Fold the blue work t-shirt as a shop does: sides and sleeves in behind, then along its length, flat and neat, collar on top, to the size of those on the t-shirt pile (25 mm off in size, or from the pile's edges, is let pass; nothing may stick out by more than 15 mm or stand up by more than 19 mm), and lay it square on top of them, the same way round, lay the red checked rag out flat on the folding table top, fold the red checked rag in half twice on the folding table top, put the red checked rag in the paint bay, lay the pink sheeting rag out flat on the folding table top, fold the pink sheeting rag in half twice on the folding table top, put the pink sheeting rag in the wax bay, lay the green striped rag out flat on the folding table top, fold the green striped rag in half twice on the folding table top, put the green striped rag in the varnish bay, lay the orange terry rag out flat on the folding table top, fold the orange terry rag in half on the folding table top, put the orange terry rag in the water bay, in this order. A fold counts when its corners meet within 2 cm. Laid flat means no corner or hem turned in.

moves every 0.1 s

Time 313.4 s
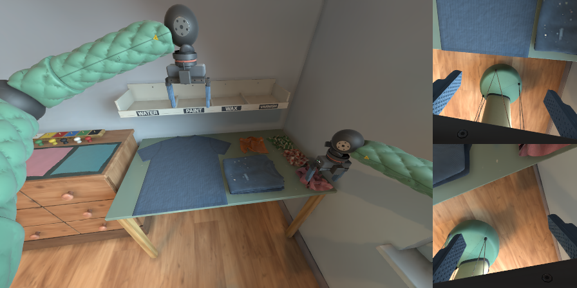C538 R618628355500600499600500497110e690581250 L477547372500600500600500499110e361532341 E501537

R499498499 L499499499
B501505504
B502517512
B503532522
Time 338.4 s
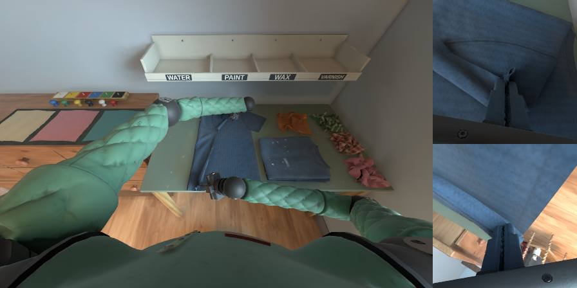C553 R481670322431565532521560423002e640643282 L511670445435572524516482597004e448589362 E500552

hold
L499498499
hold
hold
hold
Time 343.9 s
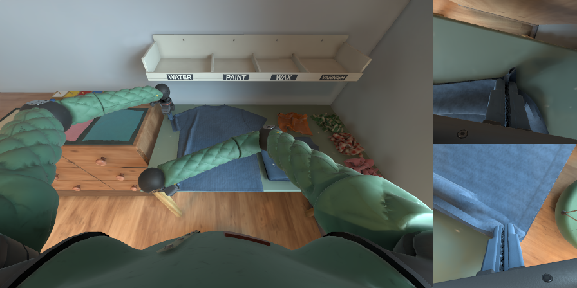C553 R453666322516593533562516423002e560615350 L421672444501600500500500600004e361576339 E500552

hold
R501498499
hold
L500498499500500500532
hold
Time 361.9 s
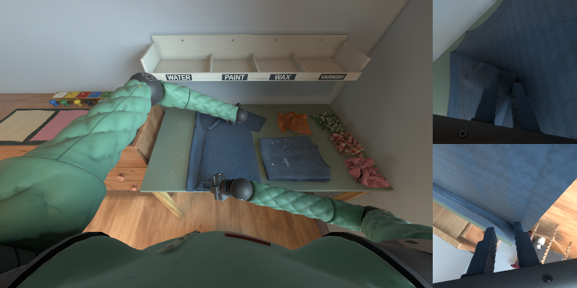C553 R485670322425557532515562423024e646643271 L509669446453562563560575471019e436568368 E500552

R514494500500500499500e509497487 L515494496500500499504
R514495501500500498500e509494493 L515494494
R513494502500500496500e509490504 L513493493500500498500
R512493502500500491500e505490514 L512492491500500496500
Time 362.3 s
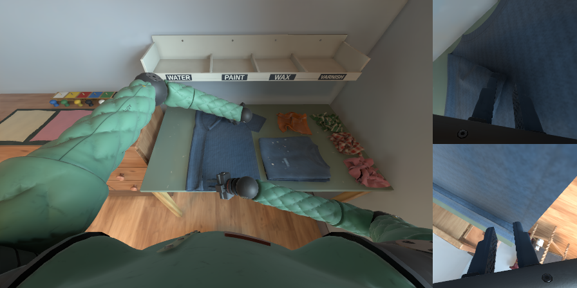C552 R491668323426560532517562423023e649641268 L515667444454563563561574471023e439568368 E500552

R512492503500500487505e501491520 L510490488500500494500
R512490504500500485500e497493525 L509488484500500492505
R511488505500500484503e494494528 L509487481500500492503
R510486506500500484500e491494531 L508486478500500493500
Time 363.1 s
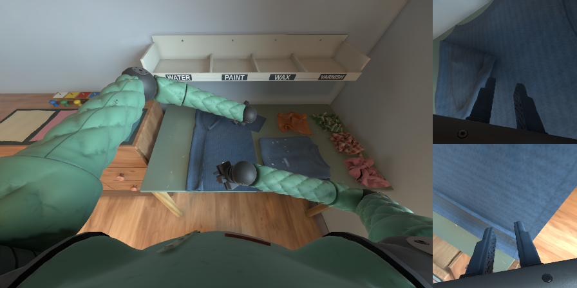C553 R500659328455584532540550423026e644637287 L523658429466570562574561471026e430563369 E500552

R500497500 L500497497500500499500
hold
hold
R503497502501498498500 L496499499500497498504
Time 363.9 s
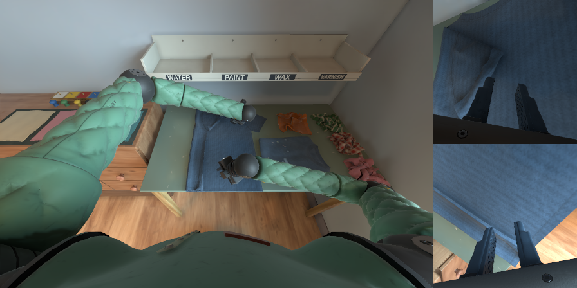C553 R506656333460586530552549430026e648630293 L519658429464572559582555484030e427566368 E500552

R521492515503488492500 L485498503503485492504
R521492515503488492500 L486498503503485493500
R523492517503489491500 L486499503502485492500
R523493517503489491500 L486499502502486492500
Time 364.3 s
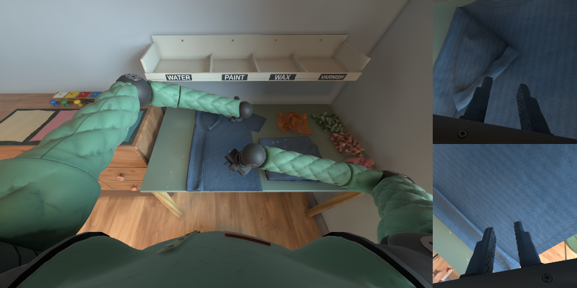C553 R515653340466590528569544443026e655618297 L513658431460575553589544505034e423569367 E500552

R524493518503489492500 L486499502503485492504
R524492519503489492500 L487498503503485492500e495516496
R526493520503489491500 L486498504502485492500
R525494519503489492500 L485499503502486493500
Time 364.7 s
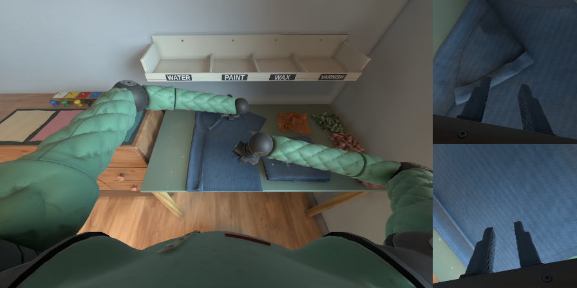C553 R526650348473592526583537458026e661607299 L508658432458578546590533527038e418574365 E500552

R526495520503489492500 L485499504503486493503
R527495519502493492500 L487499503502487493500
R530495520502496493500 L486500503502487493500
R533496522502498493500 L484500505502487493500
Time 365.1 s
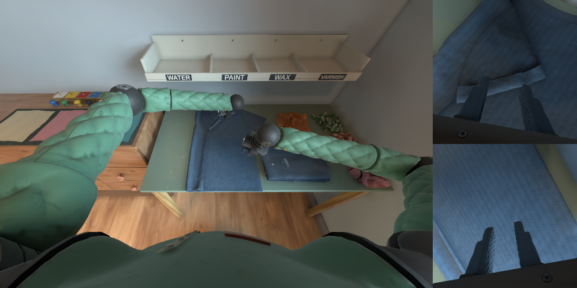C553 R539648358480594527591528470026e667598298 L502659434457581539586522547041e414577364 E500552

R535497524502499493503 L482500507502487493500
R537497526503499493500 L482500508502488493500
R538496526503499494500 L482501508502488493504
R538496527502499494496 L484502507502487493500
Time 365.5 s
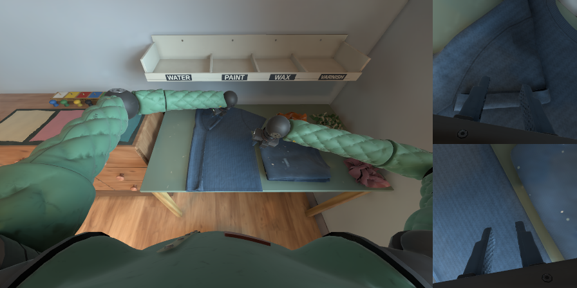C553 R555648369489595530594520472029e673590293 L494660438459585534577512563043e408580362 E500552

R537496527502499493495 L486501505503487493500
R535495528503499493500 L487501505503487494500
R531496526503499494500 L490502503502488494500
R529498525502500494500 L495505501501492495500
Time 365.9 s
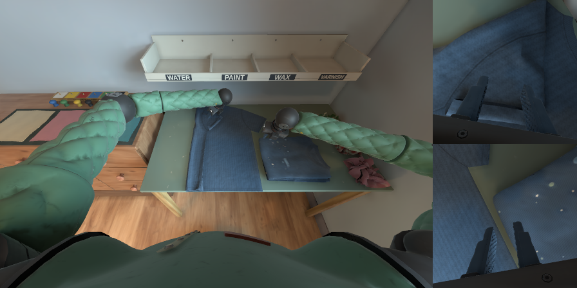C553 R571647381497594533596512474024e676585291 L489661441461588529564503577045e405583360 E500552

R526499525502500493500 L498506500501495497500
R523501526502501493500 L500511499
R520504525502501494500 L500515499
R515504521502501495503 L499515499
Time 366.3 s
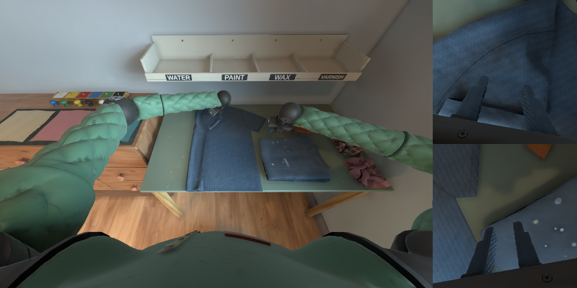C553 R582648393506593535596504474024e675584293 L489666441462588528560500580045e406586359 E500552

R509502514 L499510499
R504500506501500498500 L499504499
R501498501500500499495 L499499499
hold
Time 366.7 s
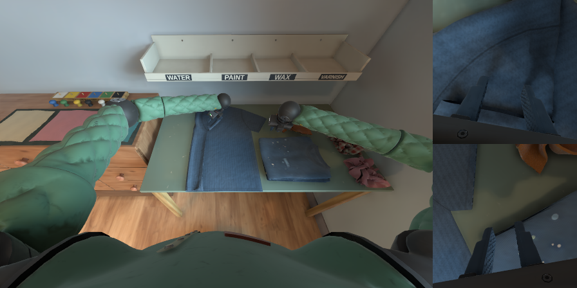C553 R584649397509593536596501473027e674584294 L489670441462588528560500580045e406587359 E500552

hold
L499499499
hold
hold
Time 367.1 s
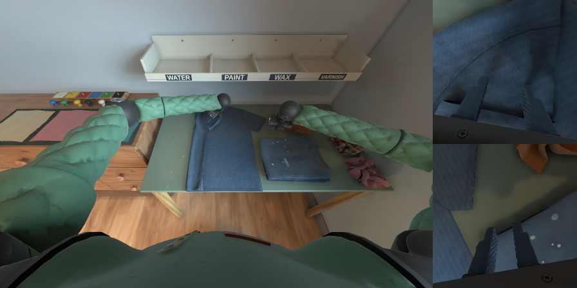C553 R584649397509593536596501473022e674584294 L489670441462588528560500580045e406588359 E500552

hold
L503498497
L506498494
L511499491
L514500489e515510500
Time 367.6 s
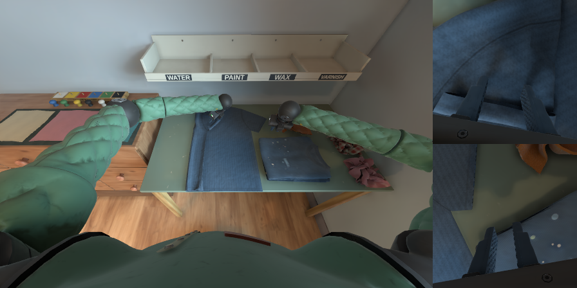C553 R584649397509593536596501473022e674584294 L492670439463588528560500580045e408588359 E500552

L515500488
L515501488
L516501487
L515501487
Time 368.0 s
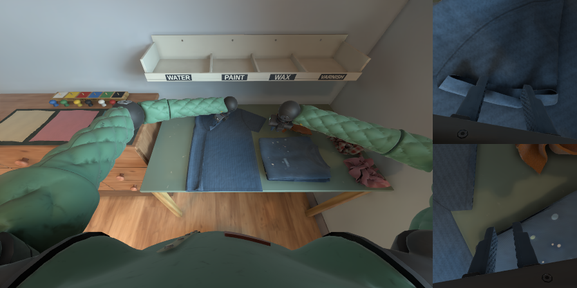C553 R584649397509593536596501473022e674584294 L499671434463588528560500580045e411590359 E500552

L513500488
L514500488
L515499487
L517496486
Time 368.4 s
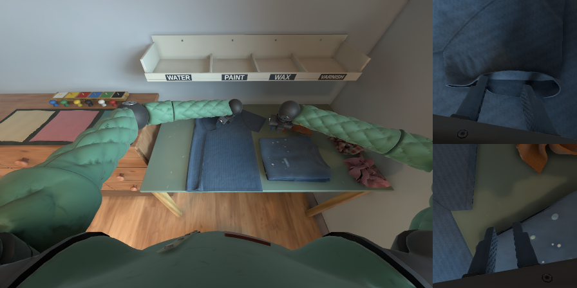C553 R584649397509593536596501473022e674584294 L506671429463588528560500580045e415592359 E500552

L517488485
L517480484
L514479486
L510483489
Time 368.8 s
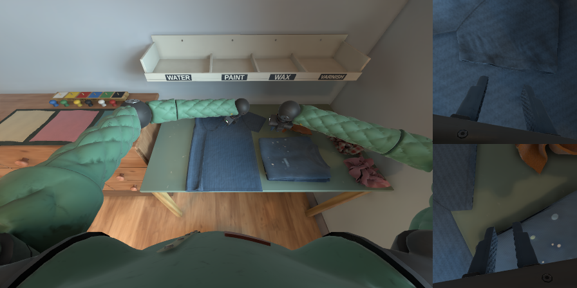C553 R584649397509593536596501473022e674584294 L513665423463588528560500580045e418590361 E500552

L504491495
L501496498
L499498499
hold
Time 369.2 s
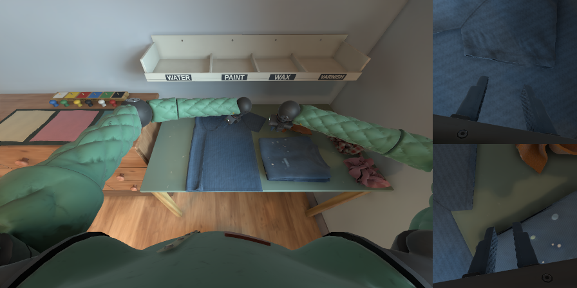C553 R584649397509593536596501473022e674584294 L514663421462588528560500580045e419589361 E500552

R499498500 L499497498
R499500503501501499500 L502495490499502499500
R499502507501502499500 L506491481498505498496
R498503512502502500500 L510488471497508497500
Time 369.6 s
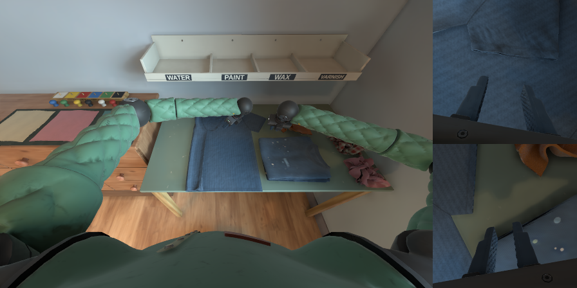C553 R584650399510593536596501472022e673585295 L516660416466590528564501577044e417589361 E500552

R498504516502503500500e490506514 L513485463495511496493e494504498
R499506518502504499500 L515484458495512496500
R499506519502503499500 L516485458495512496497
R499506518502503499500 L516488458495512496500
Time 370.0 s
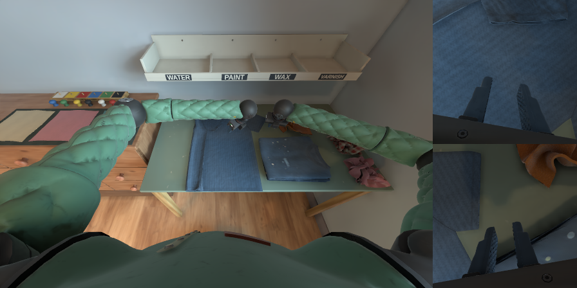C553 R584653408513591538594501467022e670587300 L523654398476593527577502564035e413588360 E500552

R500506518502503499504 L516490456494512495496
R499505517502503499500 L516493457494511496500
R500505517502504499500 L516495457495511496500
R500504517502504500497 L515498457495511497500e505511497
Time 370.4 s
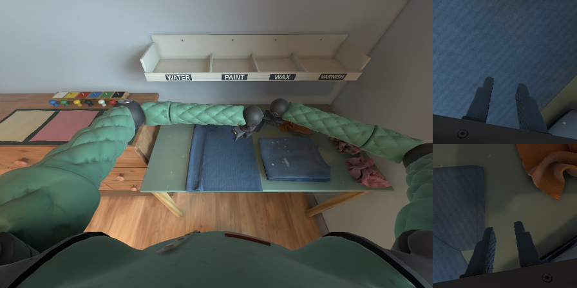C553 R584656416516590540592501462026e665590305 L530652380486596523587501549031e412590360 E500552

R499504518501503500500 L515500457495510497500e508512497
R501504519499503500500 L517502455495510498500e512513497
R501505519499504501500 L518504456496510498497
R501504519499504501500 L519505455496509498507
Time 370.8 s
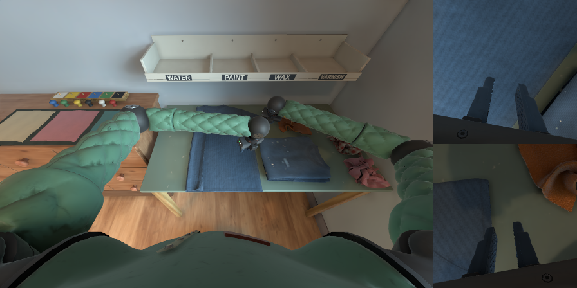C553 R585660425517591538590501457023e661592310 L538654361492598518594501535028e416595358 E500552

R501504519499504501500 L519506453495509499500
R502502519499504500500 L519506455495509499500
R503502518499504500500 L518507457495509498500
R502503518499503501500 L518507459496510498500e518516495
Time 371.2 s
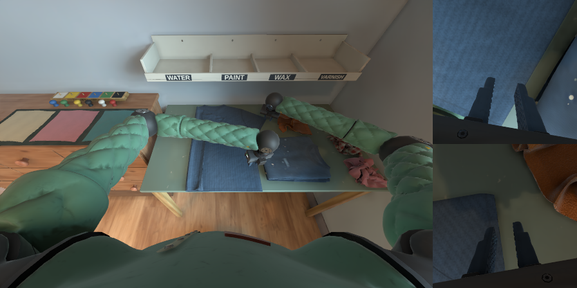C553 R586661433518592535588501452023e656594315 L547657342497599512598501522028e424600357 E500552

R503505516499503501500 L516508462496510498497
R502505514499504500500 L514508465495509498507
R501505513499504500500 L512509468495509499500
R500505511 L510510474496508499500
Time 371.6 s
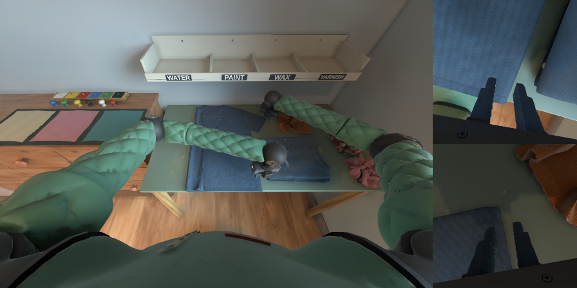C553 R587665440519593532585501447023e651596320 L553662327500600506600500508025e431605355 E500552

R500505509500501500500 L509511478497506499500
R501506507500501500500 L507513481497504499500
R500505506 L506514483497503500500
R499504505 L504512487497502500503
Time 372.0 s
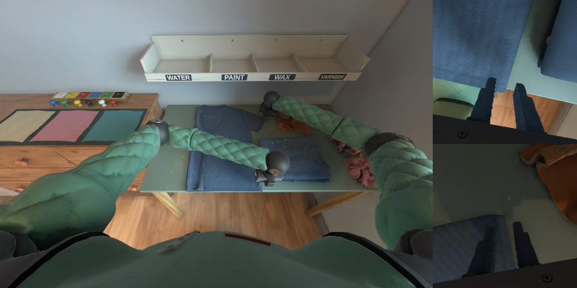C553 R588668444519593532584501446023e648597322 L556668320500600501600500502025e435610353 E500552

R498502503 L503509491498502500500
L501505496499501500496
hold
hold
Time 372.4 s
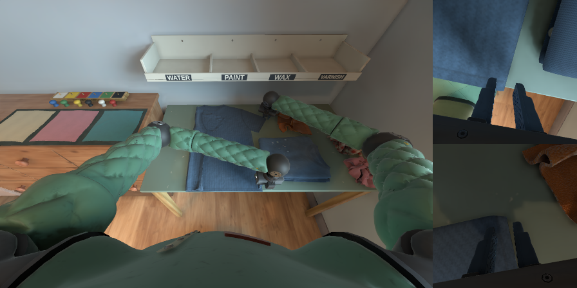C553 R588669444519593532584501446023e647597323 L557670318500600499600500501023e436611352 E500552

R500498499
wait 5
R499497499
hold
hold
hold
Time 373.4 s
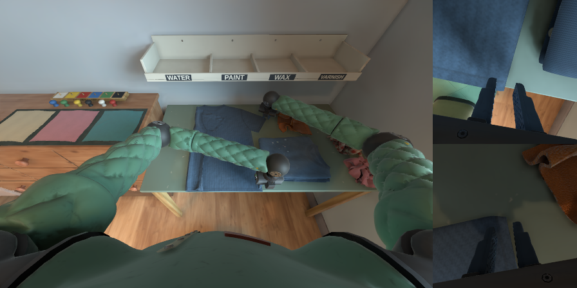C553 R588668444519593532584501446023e647597322 L557670318500600499600500501023e436611352 E500552

R497502500 L497503498e497506497
R495505500 L495506498
R495506499 L496507498
R497505499 L498506499
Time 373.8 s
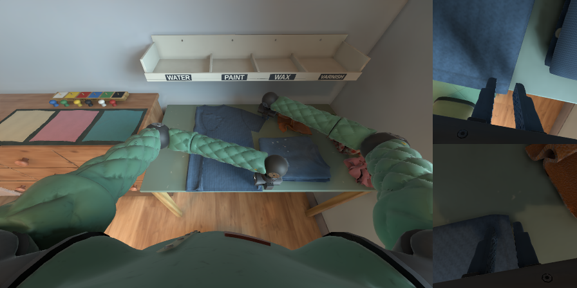C553 R587670445519593532584501446023e646598323 L556673318500600499600500501023e435613351 E500552

R498506498 L499506499
R499504498 L499505499
hold
hold
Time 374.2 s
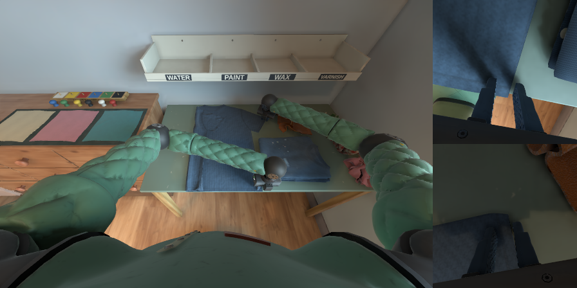C553 R586673444519593532584501446023e646599323 L556675318500600499600500501023e435614351 E500552

hold
R499499499500500500489 L500501499500500500488
hold
hold
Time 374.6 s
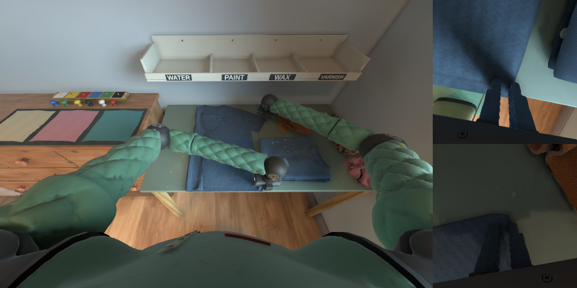C553 R586673444519593532584501446012e646599323 L556675318500600499600500501012e435614351 E500552

R499498499500500500497
hold
hold
R499498500500500500495 L499501499501500499494
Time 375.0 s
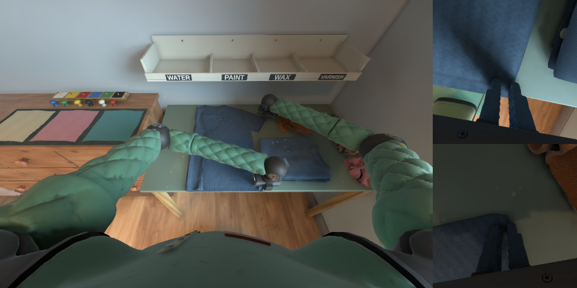C553 R586673444519593532584501446002e646599323 L556675318500600499600500501012e435614351 E500552

R499498500500500499495 L499501499501500499494
R500498499 L499501499500500500494
R500498499500500500500
hold
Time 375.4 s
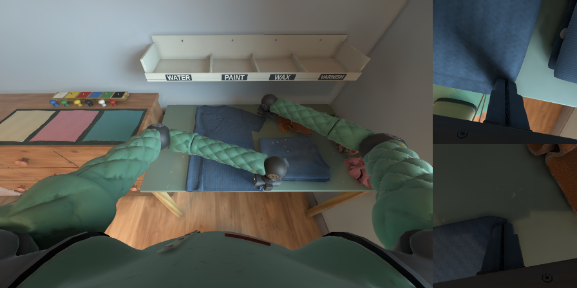C553 R587673445519593532584501446002e646599323 L556675318500600500600500501003e435614351 E500552

hold
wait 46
R498492499502498499500 L499497499500501498500
R496484499505496497500 L498493499500501496500
R493475498507493495500 L496488499501500494500
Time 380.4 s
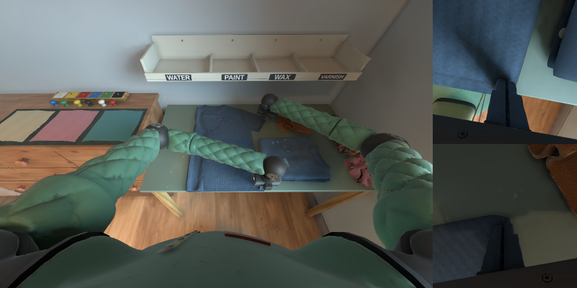C553 R586670444520591535586501449002e647598322 L555674318502600499600498500002e433614351 E500552

R489470498508491493500 L495485499501499493500
R485470499507491492500 L493485499500500493495
R480472501505491491500 L492486499500500493500
R479475501504492491500 L491488500500500493500
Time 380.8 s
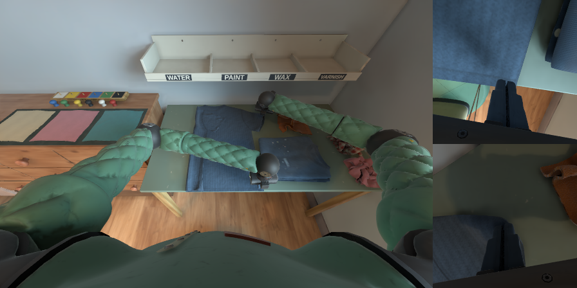C553 R580658444525585547592495461002e649594324 L553668318513599500599487500000e425613351 E500552

R477477501503492492500 L491489499500500493500
R476479499502493492500 L490490499500500494500
R476481498502493493500 L490491499500500495500
R485488498502496495500 L493494499500500497500
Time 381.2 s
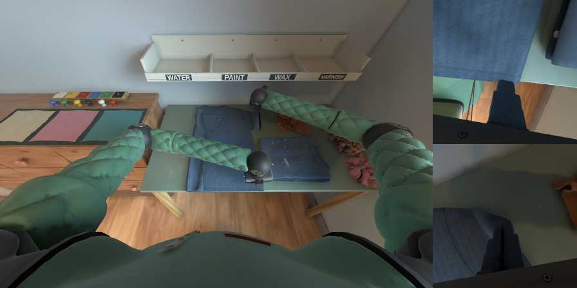C553 R570649444529580553595485471002e646590328 L549664318522598500598478500000e416612350 E500552

R494495499 L497497499
R499499499500500500500
R500499499
hold
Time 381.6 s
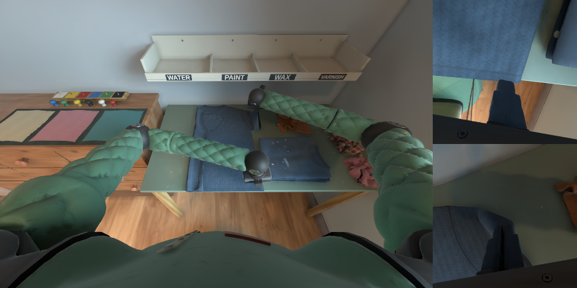C553 R569649444529579554595484472002e645590329 L549663318523597500597477500000e415612350 E500552

hold
hold
hold
R499498499 L504503499500500503514
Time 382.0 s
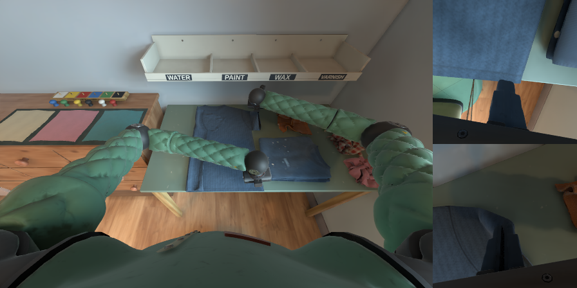C553 R569649444529579554595484472002e645590329 L549663318523597500597477500000e415612350 E500552

L509508500500500507526
L513513500500500512500
L513516499500500514520
L508514499500500511500e530502502
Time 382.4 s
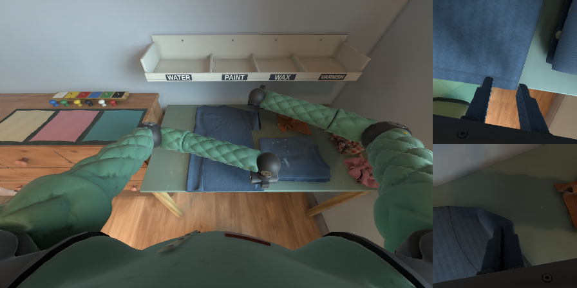C553 R569649444529579554595484472002e645590329 L554669318507600500600493500032e429612352 E500552

L501511499500500507500e515504499
L498510499
L498508499
L499505499
